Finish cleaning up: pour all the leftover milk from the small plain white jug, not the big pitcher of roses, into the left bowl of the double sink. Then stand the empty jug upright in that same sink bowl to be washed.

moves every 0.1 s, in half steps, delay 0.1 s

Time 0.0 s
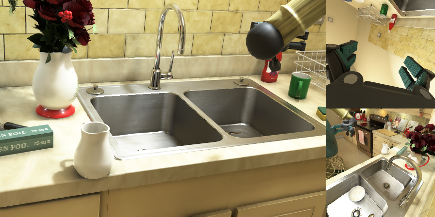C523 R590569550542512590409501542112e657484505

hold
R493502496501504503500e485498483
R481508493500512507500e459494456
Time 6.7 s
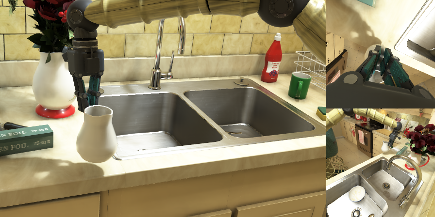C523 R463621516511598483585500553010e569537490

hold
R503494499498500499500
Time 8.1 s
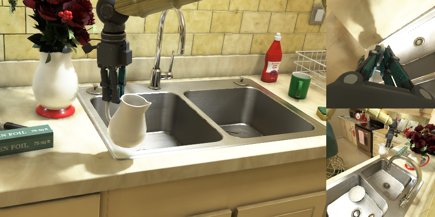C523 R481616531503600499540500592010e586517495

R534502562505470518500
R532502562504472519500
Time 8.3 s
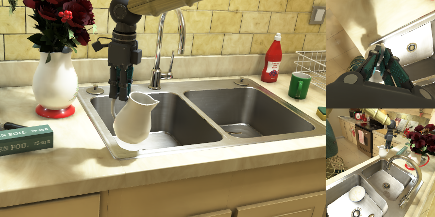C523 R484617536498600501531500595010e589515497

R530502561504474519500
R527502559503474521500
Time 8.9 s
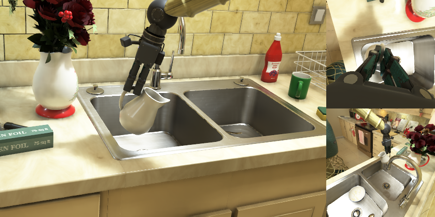C523 R492619556470595500501500600010e609509519

R518498542497478527500
R520496536496480528500
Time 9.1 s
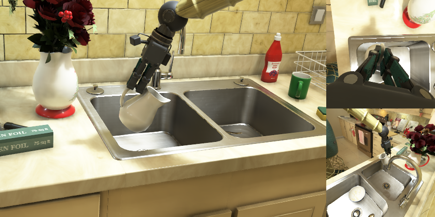C523 R494620562458591496489500599010e621511535

R520492529494480529500
R522490525493480531500
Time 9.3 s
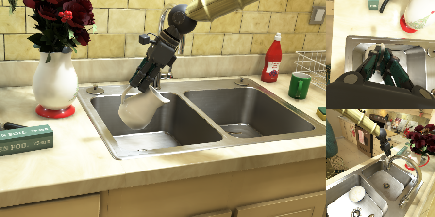C523 R496619565449585490482500598010e630515546

R521492523493482531500
R523490517491484530500
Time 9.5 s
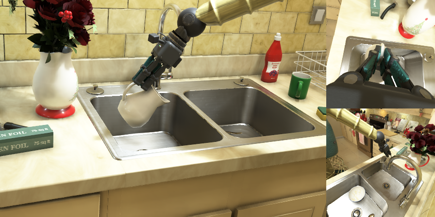C523 R498619567442580486476500597010e635518552

R525488509490484531500
R527480505489486533500
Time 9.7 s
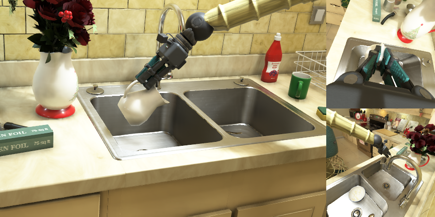C523 R500619568434573480470500595010e645526563

R530474505486490534500
R530470505486490534500
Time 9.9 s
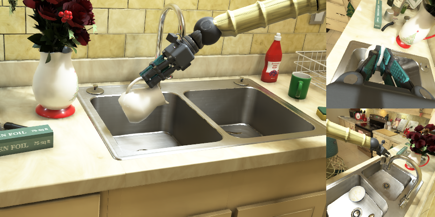C523 R504616569425560472465500594010e660541577

R530472505486492534500
R531474507485492531500
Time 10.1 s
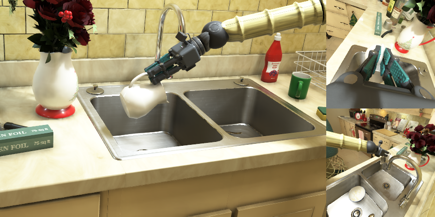C523 R506614569421552468462500593010e665547581

R530476509486492529500
R530480509486494529500
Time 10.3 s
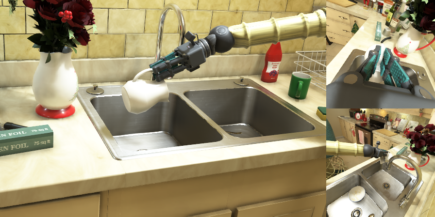C523 R510611570416538462459500591010e676565589

R530482509486494529500
R529484511486494529500
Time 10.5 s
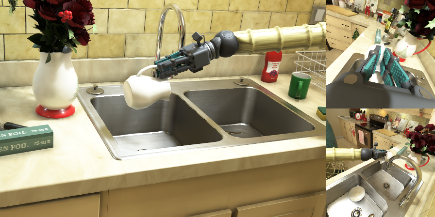C523 R512610571414530460458500591010e680571591

R528486513486494526500
R528488513486494526500
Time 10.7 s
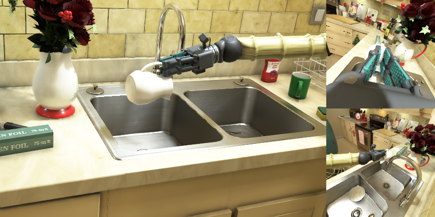C523 R515609573412519456456500590010e684582594

R528488513486494529500e530558505
R528492513485496528500e522544502
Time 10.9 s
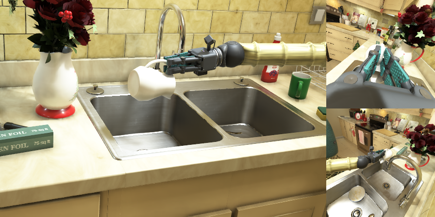C523 R518608574412508453453501588010e688591595

R528492513485496528500e518542502
R526494512486496526500
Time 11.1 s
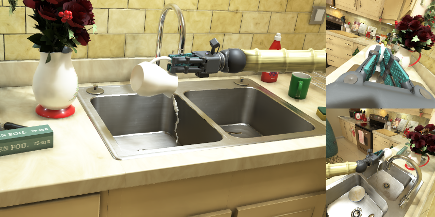C523 R521607576412496452452501588010e691595595

R526496514486496526500
R525498513486496526500
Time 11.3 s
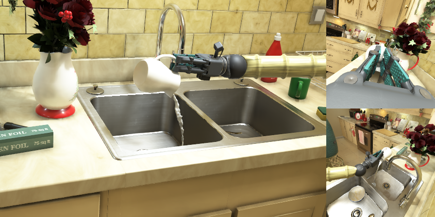C523 R524606577414485451450501587010e692599595

R523500512486498526500
R523502512485498528500
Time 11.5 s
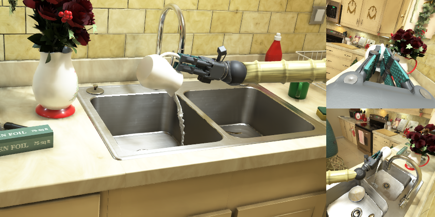C523 R527607579417474451449501586010e693602595

R523502512484498525500
R518504509487498520500
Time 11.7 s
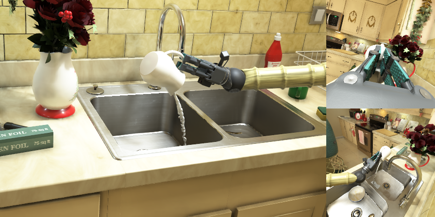C523 R529607581420463452449501586010e693604595

R511502505492498516500
R504500500495500508500
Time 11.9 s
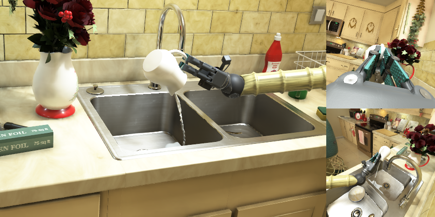C523 R531608582423456454448501585010e692606595

R501498498498500503500
hold
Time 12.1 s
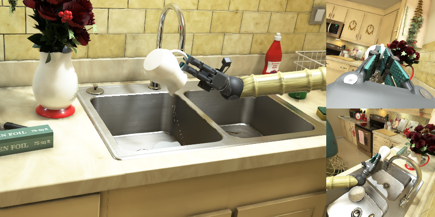C523 R532608582424454454448501585010e692606595

hold
hold
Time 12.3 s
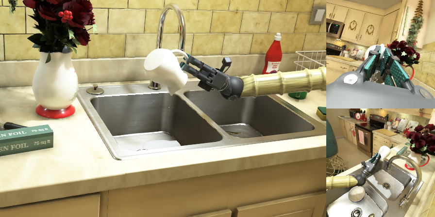C523 R532608582424454454448501585010e692606595

hold
hold
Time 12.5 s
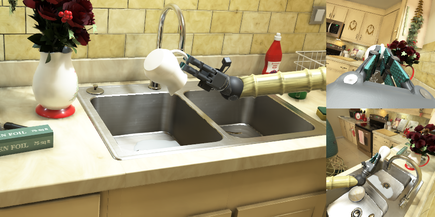C523 R532608582424454454448501585010e692606595

hold
hold
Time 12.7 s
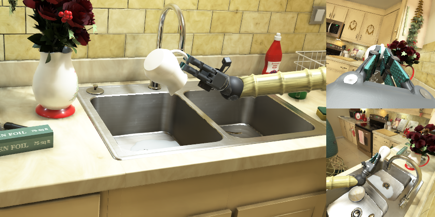C523 R532608582424454454448501585010e692606595

hold
hold
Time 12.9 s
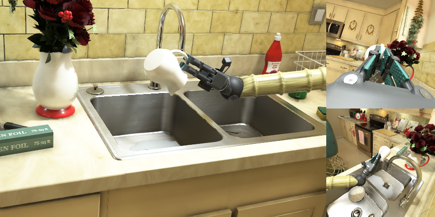C523 R532608582424454454448501585010e692606595

hold
hold
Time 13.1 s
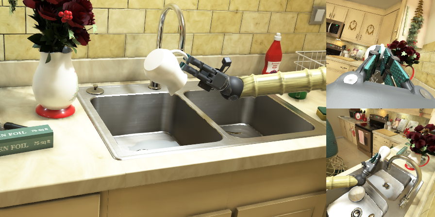C523 R532608582424454454448501585010e692606595

hold
hold
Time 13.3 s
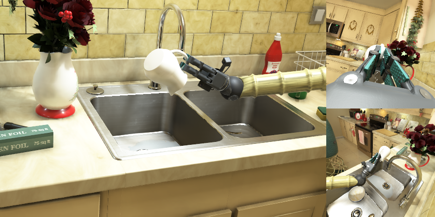C523 R532608582424454454448501585010e692606595

hold
hold
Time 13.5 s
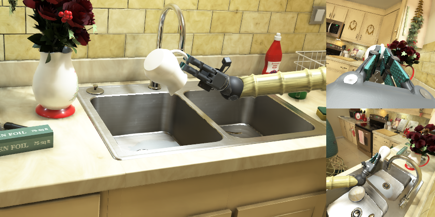C523 R532608582424454454448501585010e692606595

R502492497503500495500
R504488498507500485500
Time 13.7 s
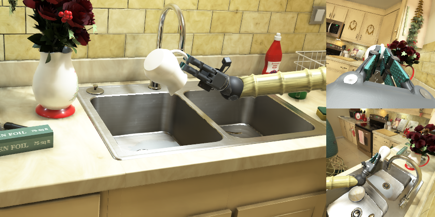C523 R532608582423456453448501585010e693606595

R508484498511500479500
R508484498514502474500
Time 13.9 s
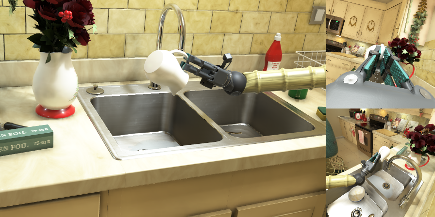C523 R533606582420466451448501585010e696605595

R507486497516502470500
R504486498515500469500
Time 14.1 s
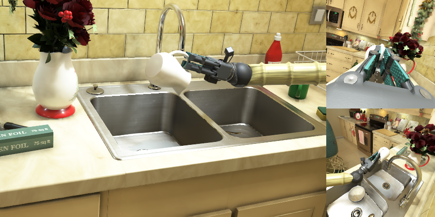C523 R533605582416479450449502586010e700603594

R500488496515500469500
R499490494516502470500
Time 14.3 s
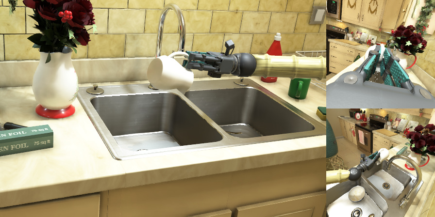C523 R533605582414489449449503586010e701602594

R497492493516502470500
R496492495515500469500
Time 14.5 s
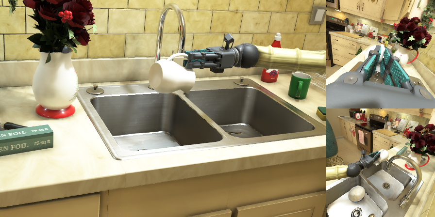C523 R533604582414507450450503587010e702599593

R494496494515500469500
R493498493516502470500
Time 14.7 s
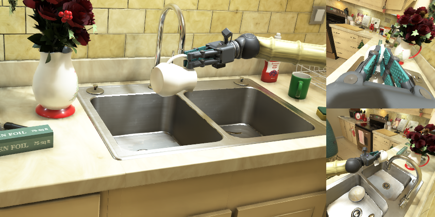C523 R533604582415518451451504587010e701598593

R491500492516502470500
R489502491515500469500
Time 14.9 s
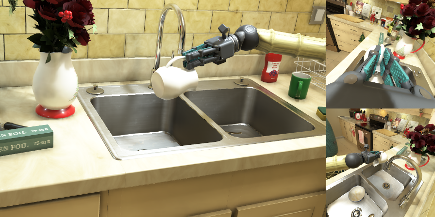C523 R532604582417531453452504588010e699594593

R488506490515500469500
R486508491515502469500
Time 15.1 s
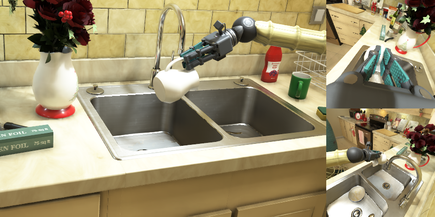C523 R531605581422544455452505588010e696589593

R486508491516502470500
R486510491517500468500
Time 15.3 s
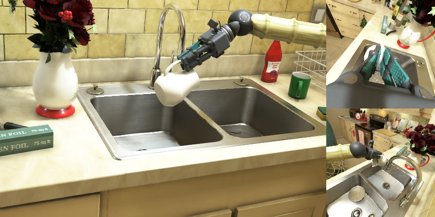C523 R529606581428556459454505589010e692583593

R485514490516500467500e449446491
R483516489516502467500
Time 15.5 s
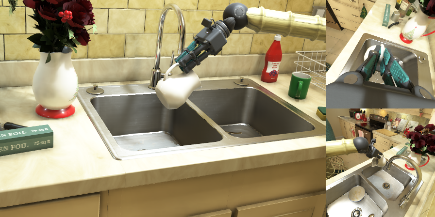C523 R528607580435567463455505589010e687576592

R483520489516502467500
R483520489515500469500
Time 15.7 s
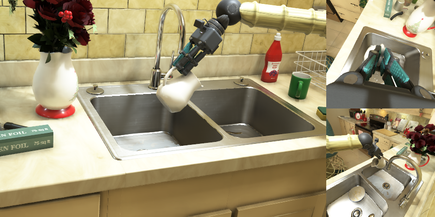C523 R526610580446579470457505590010e677567590

R483526489516500467500
R483530489516500467500
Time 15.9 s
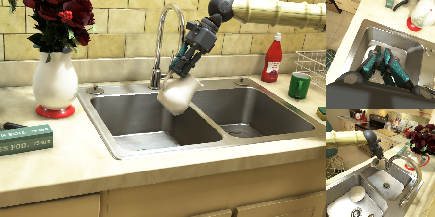C523 R525612579454584473457505590010e673564589

R483532489517500468500
R482534491517500468500
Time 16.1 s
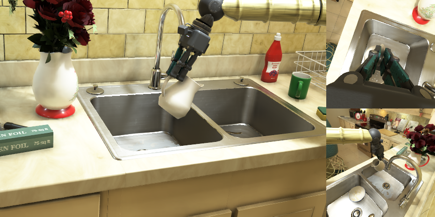C523 R523616579464591479458504591010e665558586

R482538491516500467500e415464470
R483544494517500466500e411472468
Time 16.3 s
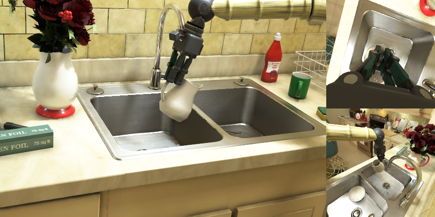C523 R521619578476596486459503591010e657552583

R483550494517500466500
R485558493517500466500
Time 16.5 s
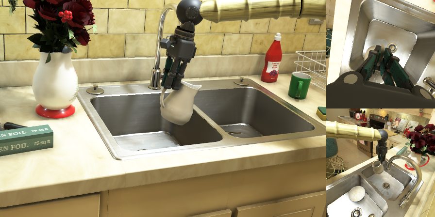C523 R519625578488599492459503591010e647549579

R486568496516500467500
R485578498516500467500e405506464
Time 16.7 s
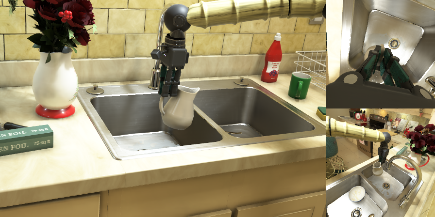C523 R518631578501600498460502591010e637547575

R486592500514500474500e411522472
R489602503511500479500e427534480
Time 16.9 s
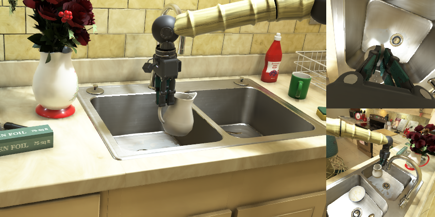C523 R516643578514599505460501592010e622549570

R496602502e448540493
R499594502502500497500e468538501
